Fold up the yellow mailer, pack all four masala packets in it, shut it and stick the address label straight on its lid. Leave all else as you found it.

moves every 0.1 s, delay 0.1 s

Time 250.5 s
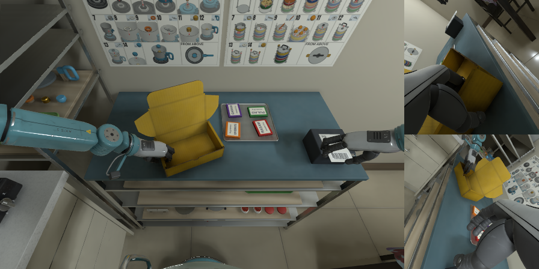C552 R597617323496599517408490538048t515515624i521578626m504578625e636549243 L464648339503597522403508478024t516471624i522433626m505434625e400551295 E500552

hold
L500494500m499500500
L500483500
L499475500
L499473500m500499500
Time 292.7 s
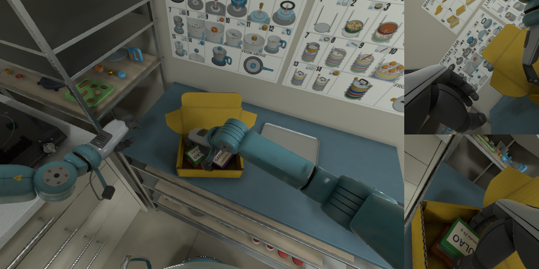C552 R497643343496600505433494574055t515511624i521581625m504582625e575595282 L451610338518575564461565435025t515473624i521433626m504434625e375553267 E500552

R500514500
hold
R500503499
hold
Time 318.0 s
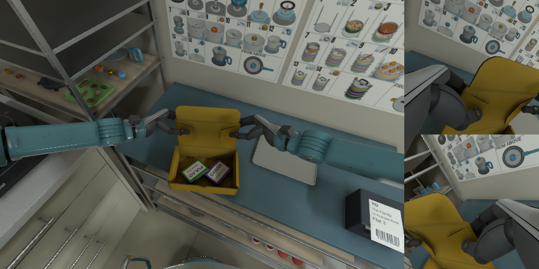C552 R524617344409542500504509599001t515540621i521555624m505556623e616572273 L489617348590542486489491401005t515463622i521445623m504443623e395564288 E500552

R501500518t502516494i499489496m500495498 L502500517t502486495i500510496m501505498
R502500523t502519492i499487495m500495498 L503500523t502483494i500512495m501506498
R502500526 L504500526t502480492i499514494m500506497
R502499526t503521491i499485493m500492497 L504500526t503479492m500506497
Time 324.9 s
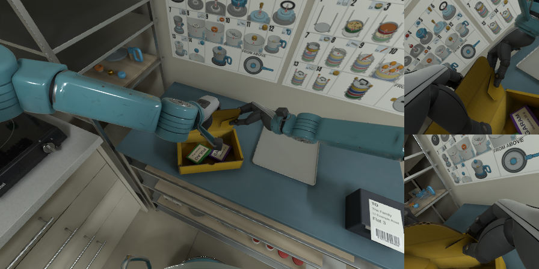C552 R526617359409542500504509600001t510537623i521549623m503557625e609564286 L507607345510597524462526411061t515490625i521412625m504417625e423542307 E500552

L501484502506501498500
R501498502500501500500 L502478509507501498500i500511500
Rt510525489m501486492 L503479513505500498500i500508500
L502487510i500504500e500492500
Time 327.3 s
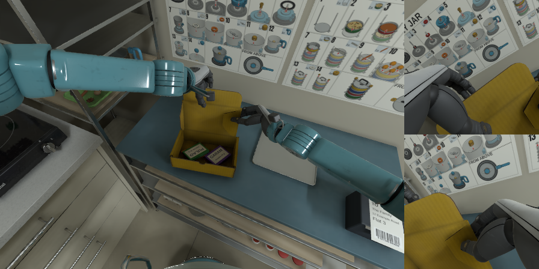C552 R528617361414542529536509593000t515539623i521554625m503555624e606589268 L504599369523595522478527406059t515490625i521417625m504417625e423539307 E500552

R501500500500509500500 L503501510498498498500
L502500505
hold
hold
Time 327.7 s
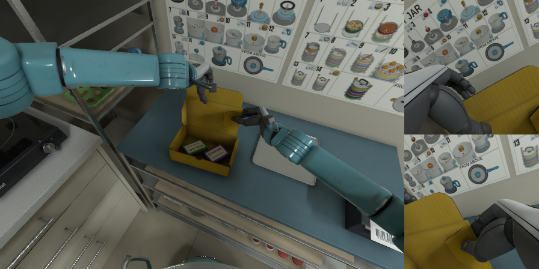C552 R529617361418542539546509588000t515539623i521554625m503555624e602594264 L504600373525595519481524405059t515490625i521417625m504417625e426540307 E500552

L503497498496503501500t500498500i500502500m500502500
L506493495493507502500t500495500i500505500m500505500
L508490493492509502500i500505500
L507492493492508502500t500495500i500505500m500505500
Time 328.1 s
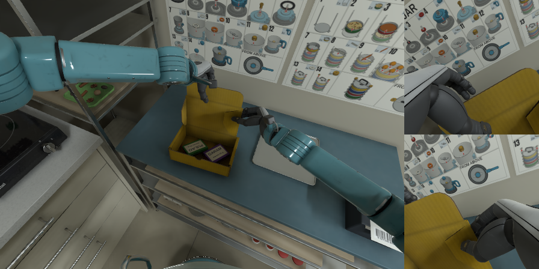C552 R529617361418542539546509588000t515539623i521554625m503555624e602594264 L506598372524596513476519405055t515488625i521418625m504418625e427537307 E500552

L505494496495505501500t500496500i500505500m500505500
Rt506522490m501488493 Lt500496500i500505500m500505500
Lt500496500i500505500m500505500
Lt500496500i500505500m500505500
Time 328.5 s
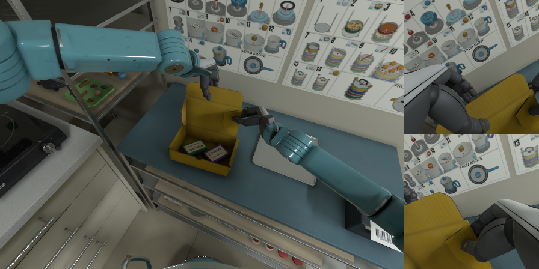C552 R529617361418542539546509588000t515539623i521554625m503555624e602594264 L508596370523597504469512406044t516483625i521425625m504425625e428534308 E500552

Lt500496500i500505500m500505500
Lt500496500i500505500m500505500
Lt499495500i500505500m500505500
Lt499495500i500505500m500505500
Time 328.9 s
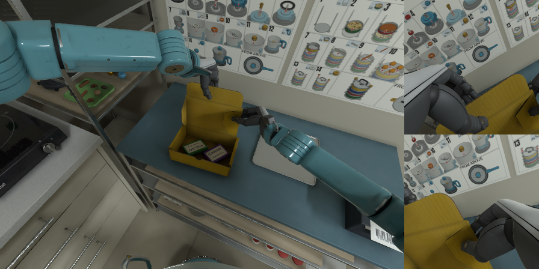C552 R529617361418542538546509588000t515539623i521553625m502554624e602594264 L508596370523597504469512406033t516478625i521431625m504431625e428534308 E500552

Lt500495500i500505500m500505500
Lt500495500i500505500m500505500
Lt500494500i500505500m500505500
Lt500495500i500505500m500505500
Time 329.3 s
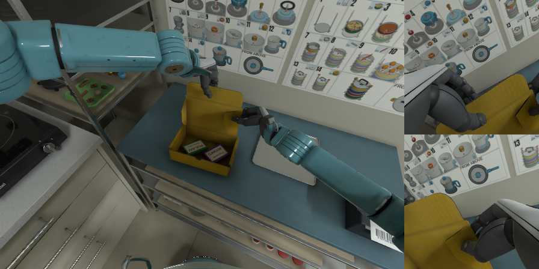C552 R529617361418542538546509588000t515539623i521553625m502554624e602594264 L508596370523597504469512406021t515473625i521437625m504437625e428534308 E500552

Lt500494500i500505500m500505500
Lt500494500i500506500m500505500
Lt500494500i500506500m500505500
Lt500494500i500506500m500505500
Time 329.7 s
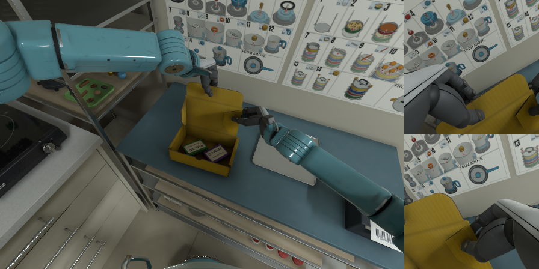C552 R529617361418542538546509588000t515539623i521553625m502554624e602594264 L508596370523597504469512406009t515466625i521443626m504443625e428534308 E500552

Lt500494500i500501500m500505500
R500500500500501500500 Lt500494499i500500499m500502499
Rt505523490m503487492 Lt500495498i500506498
Lt501491496i499510497m500503498
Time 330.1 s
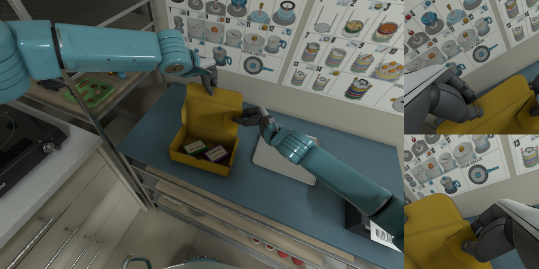C552 R529617361418542539546509588000t515539623i521553625m502554624e602594264 L508596370523597505469512406000t515461625i521445626m504446626e428534308 E500552

Lt501488495i499512496m500505497
hold
Lt501487495
L498500497504500499500
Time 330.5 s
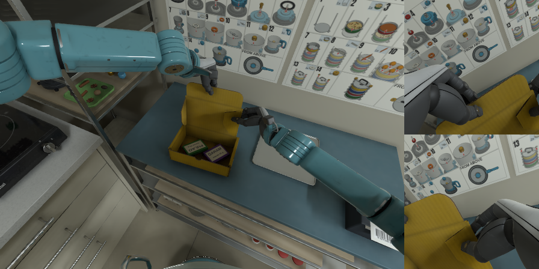C552 R529617361418542539546509588000t514539623i521553625m501554624e602595263 L508596370523597504469512406000t515461624i521448626m504447625e428534308 E500552

R500500499501500499500 L496501492510500497500
R500500497 L495501488515500495500e476513495
R499500497501500499500 L495502487516500494500e476520494
R500501498502501499500 L496503487516500494500
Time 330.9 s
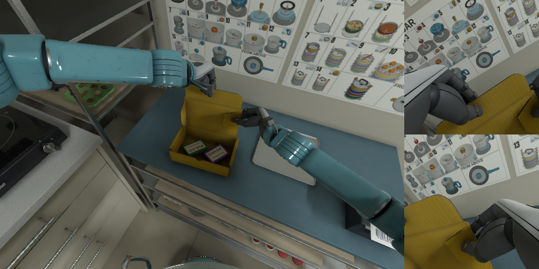C552 R529617360418542539546507589000t514538623i521553624m501554624e602595263 L507596367528594520469528409000t516460624i521447626m504447625e423537307 E500552

R500501499 L496504488516500495500
R500501498501501500500 L495505488516500495500
R500501498502500499500 L495506488516500494500
R500501499502500499500 L495507488516500494500
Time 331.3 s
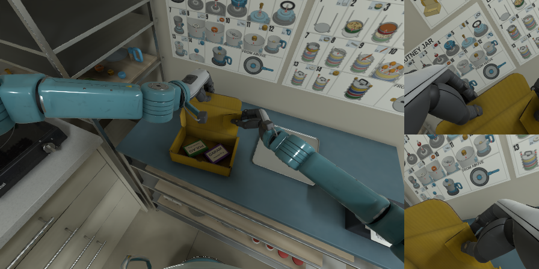C552 R528617359418541541546504589000t514538623i521552624m501554624e601596261 L505596363535584541473551419000t516460624i521446626m504447625e414549303 E500552

R500501499502501499500 L495508488516500495500e490531487
R500501498t506523490i499490495m504486491 L495510489516500495500e493530487
R500501499501501499500 L496512490516500495500
R500500500 L496514491515500495500t500489496i499513495
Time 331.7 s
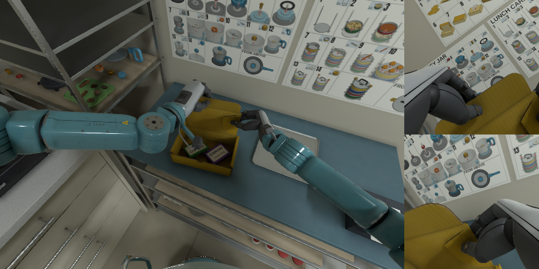C552 R528617358419541542546501589001t514538623i520552624m503555624e601598259 L504597359542569559478571433000t516459624i522445626m504447625e410562298 E500552

L496516493515500494500
Rt506524489i500490496m500486492 L497518495516499495500
L497519496516499495500e508524489
L497520497515500495500t499491497m501506498
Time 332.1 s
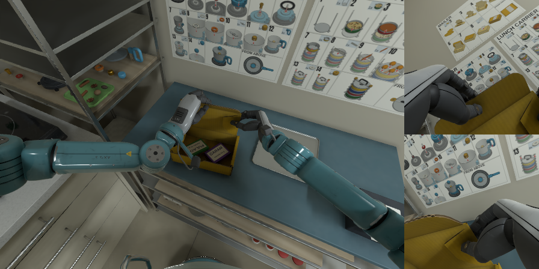C552 R528617358420541543547500588000t514538623i521552624m505555624e600598259 L503600356547549574485587452000t516458623i523445626m504446625e409574292 E500552

L498521498515500495500
L498521499515499496500
L499519500515499496500t499492497i497515494m500507497
L500518500515500495500
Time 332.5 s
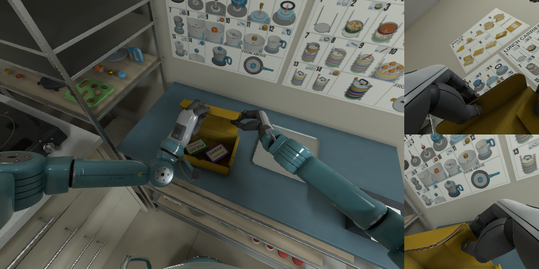C552 R528617358420541543547500588000t514539623i521553625m504555624e600598259 L502605354549527583492596474000t516459624i523446626m505445626e414582289 E500552

L500517502515500495500t500490497i498513495
L501514502511500497500
L501508501505500499500
hold
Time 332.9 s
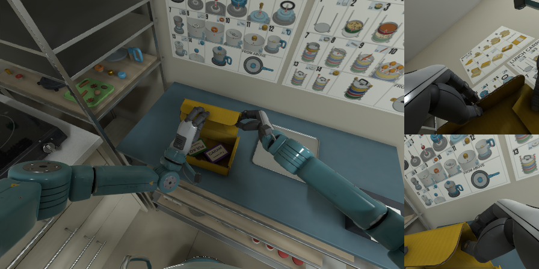C552 R528617358420541543547500588000t514539623i521553625m504555624e600598258 L502609354551507586498600493000t515461624i522448626m504446625e424588287 E500552

hold
Rt506522491 L501502501498499501500i498510496
R498500498t503511497i499494498m500493497 L500497502493499503500t501494498i499505498m500503499
R497500496t500499500i500501500m500500501 L500492502487499506500t500501500i501500500m500499500
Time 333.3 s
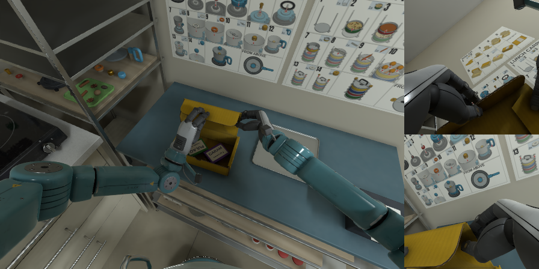C552 R528617357420541543547500588000t515539623i521553625m504555624e600598258 L502609354551509586498600491000t515461625i522448626m504446625e424589287 E500552

R496500494499498499500m500501500 L499488501484500507500i501499500
R496500493499497498500t500498500i500501500m500502500 L499487499482500507500t500502500i500498500m500498500e474481504
R497500494499497497500t500498500i500501500m500502499 L499487499482500507500t500502500i500498500m500498500
R498500495499497496500t501498499i500503499m500502499 L498487499482500507500t500504500i500497500m500496500
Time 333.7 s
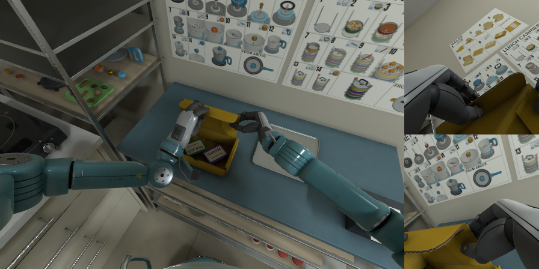C552 R527617355419543540545500590006t514535624i521556625m504558625e601598258 L502604354548533581489594468003t515463625i522445626m504444626e414583288 E500552

R498500494499497496500t501491500i500512500m500509500 L497486499482500507500t500508500i500489500m500492500
R499500494499497497500t502484500i500519499m500515499 L498485499483501507500t501513500i499485499m500487500
R499500494499497497500t502476500i499524499m501523499 L502486500483503507500t501516500i499483500m500484500
R500500495499496496500t502476500i500519500m500521500 L506487501483504508500t500518500i499483500m500483500e496467516
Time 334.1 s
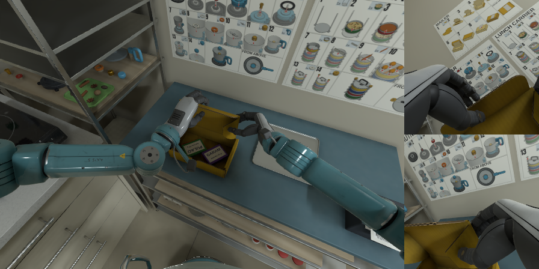C552 R526617352420548536541499591031t515524624i522570625m504570624e604596259 L501599353544557569480581445024t515472625i522434626m504434626e406575290 E500552

R504503497498494493500t500481501i500516501m500518501 L507487502484504509500t500515500i499486500m500485500e501462519
R508507499498491491500t500485501i500515501m500515501 L508487503484504510500
R511509499497490490500t499486500i500516500m500515500 L508486505484504510500
R511510499497490489500t500486499i500513500m500516500 L509486506484503511500
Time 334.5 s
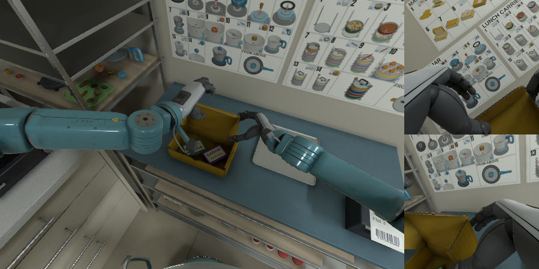C552 R528619351422557527531497595078t515500625i521592626m504593625e609590262 L504594353539577550466563430057t515489625i521418626m504417626e406560297 E500552

R510512500497490489500m500511500 L510487508485503512500
R508515500497490488500i500505499 L511491510485503512500
R507518500497489488500 L512494512485503512500
R506520500497489488500 L513497512485503512500e534454509
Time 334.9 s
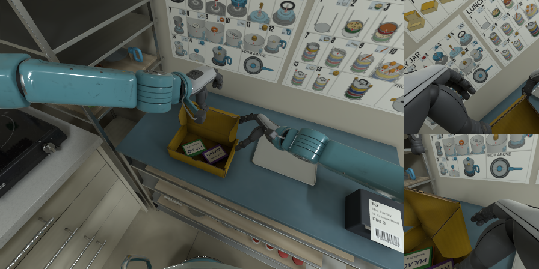C552 R532625350430570513516497599096t515488623i521604625m504606625e613581269 L508590357526592530454540421059t515490625i521417626m504416626e413541304 E500552

R505522500497491489500 L514502513486503513500e540461507
R502524499497492491500 L514507515487503513500e545474506
R498527499498495494500e492500511 L514512517487503513500e546491505
R496526500499497497500 L514512516488503512500
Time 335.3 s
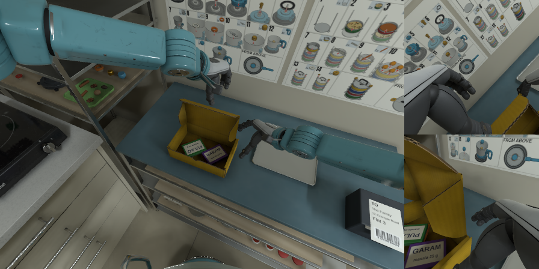C552 R534635349440580502503500600096t515488623i521605624m504606625e613575275 L513592362509599510445514418059t515490625i521417626m504416626e430525307 E500552

R497517499 L510508508492502508500
L504503502497501503500
hold
hold
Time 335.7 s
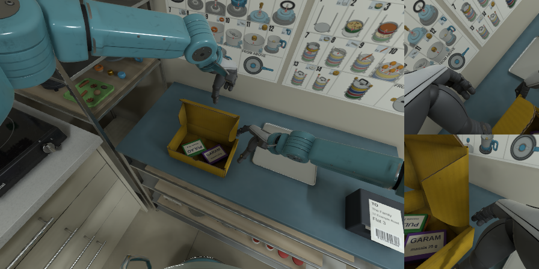C552 R533641349441581500501500600096t515488623i521605624m504606625e610577277 L516595365500600500442500418059t515490625i521417626m504416626e442527308 E500552

hold
L500500500
hold
hold
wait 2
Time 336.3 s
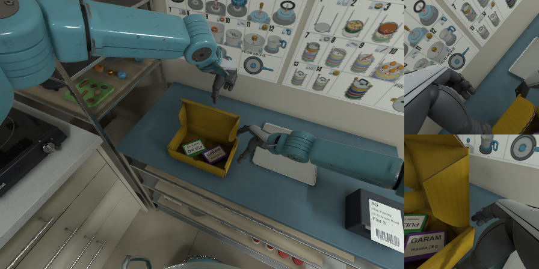C552 R533641349441581500501500600096t515488623i521605624m504606625e610577277 L516595365500600501442500418059t515490625i521417626m504416626e442527308 E500552

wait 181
R499500498 L493489484t500501500i500498500m500499500
R497500495500501500500 L485479467500499499500t500507500i500493500m500493500
R496499493500502500500 L479480456500499498500t500512500i500487500m500488500e463469490
R496500494500503500500 L479490451499498497500t500517500i500484500m500484500e465476489
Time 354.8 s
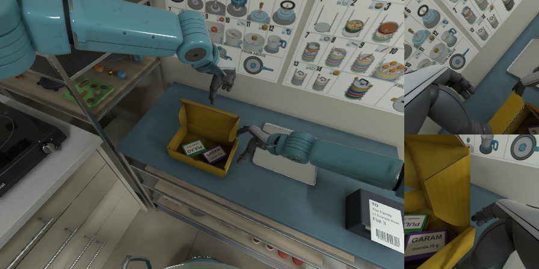C552 R532641348441581500501500600096t515488623i521605624m504606625e610578276 L513591358500600501443501418062t515491625i521415626m504415626e436522307 E500552

R497501495 L482498448498497497500t500517498i500485499m500483500e469485490
R497501495500502500500 L484504448497495497500i500491498e474493492
R497499495 L488511451497494497500i500496499
R497499494500502500500 L491521455497493497500
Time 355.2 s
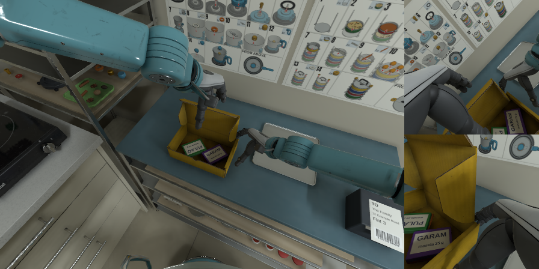C552 R531641346441581502505500600096t515488623i521605624m504606625e610580274 L505589337505600500447503415097t515511623i521396625m504395626e423515303 E500552

L497534465497491497500
Re500501499 L503545475497491497500e508536511
L506552484498494497500e514542510
L507553490e513542508
